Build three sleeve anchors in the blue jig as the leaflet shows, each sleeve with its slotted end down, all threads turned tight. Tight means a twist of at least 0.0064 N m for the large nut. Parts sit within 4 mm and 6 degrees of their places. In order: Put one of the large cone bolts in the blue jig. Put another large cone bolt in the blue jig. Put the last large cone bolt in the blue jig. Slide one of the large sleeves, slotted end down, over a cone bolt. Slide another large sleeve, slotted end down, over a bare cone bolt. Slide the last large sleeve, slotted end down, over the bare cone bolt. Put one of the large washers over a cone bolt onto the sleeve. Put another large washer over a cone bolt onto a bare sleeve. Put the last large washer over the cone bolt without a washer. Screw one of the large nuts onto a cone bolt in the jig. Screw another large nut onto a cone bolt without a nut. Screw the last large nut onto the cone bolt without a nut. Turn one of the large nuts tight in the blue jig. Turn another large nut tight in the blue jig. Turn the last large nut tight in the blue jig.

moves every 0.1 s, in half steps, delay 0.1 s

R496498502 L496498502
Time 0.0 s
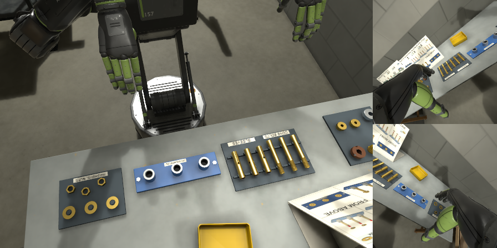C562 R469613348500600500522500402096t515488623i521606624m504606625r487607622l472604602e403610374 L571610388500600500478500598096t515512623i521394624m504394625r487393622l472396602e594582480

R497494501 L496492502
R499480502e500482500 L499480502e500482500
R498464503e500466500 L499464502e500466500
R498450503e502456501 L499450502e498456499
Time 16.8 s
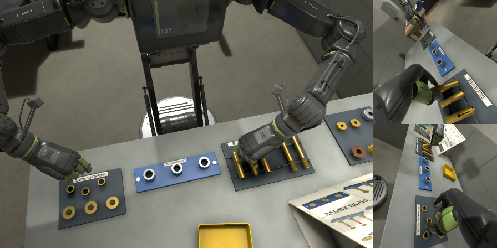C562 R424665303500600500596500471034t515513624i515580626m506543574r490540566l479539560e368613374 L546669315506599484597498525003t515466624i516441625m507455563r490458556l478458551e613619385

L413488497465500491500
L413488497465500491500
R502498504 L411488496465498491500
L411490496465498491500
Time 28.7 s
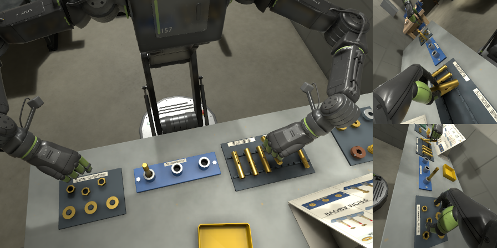C562 R424665303500600500596500471034t515513624i515580626m506543574r490540566l479539560e368613374 L566669319505600492597498524003t515466624i517440626m507455563r490458556l478458551e618619394

L416486496463498490500e495498489
L414488495463500490500e488504478
L417492498463500490500e485512473
Re501494498 L417486498462498492500
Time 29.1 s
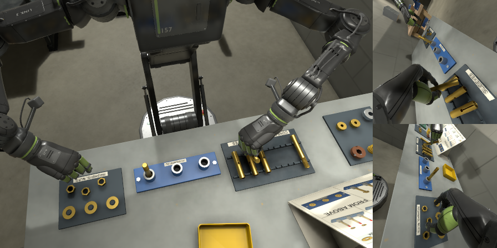C562 R424665303500600500596500471034t515513624i515580626m506543574r490540566l479539560e368613374 L548667316512593466596497526003t515466624i517440626m507455563r490458556l478458551e617619392

L416488499462498492500
L416488499462500492500
L417492498462498492500
L417488495461498490500
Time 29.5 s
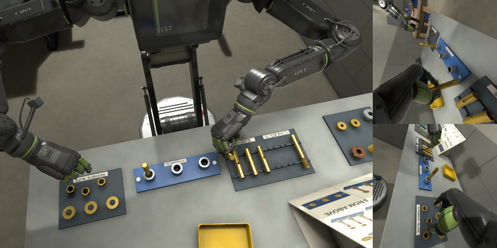C562 R424665303500600500596500471034t515513624i515580626m506543574r490540566l479539560e368612374 L530664315519579442596498527003t516466624i517440626m507455563r490458556l478458551e610624384

L414488495462498489500
L413490497462498489500
L416492496461498490500
L421492495462498492500
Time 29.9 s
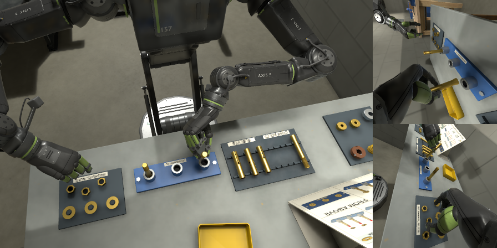C562 R424665303500600500596500471034t515513624i515580626m506543574r490540566l479539560e368612374 L511662312525559423596498530003t516466624i517440626m507455563r490458556l478458551e596636373

L430496497467498492500e427538473
L443504498471500493500e438530480
L468520500482500495500
L491530503
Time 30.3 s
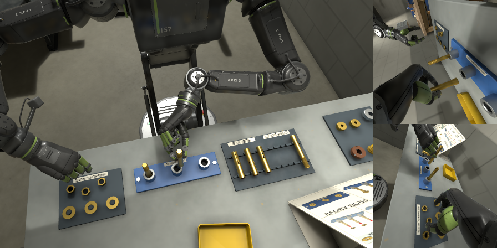C562 R424665303500600500596500471034t515513624i515580626m506543574r490540566l479539560e368613374 L496661311529537412595500531003t516466624i517440626m507455563r490458556l478458551e580645368

L501522503
L503506502
hold
hold
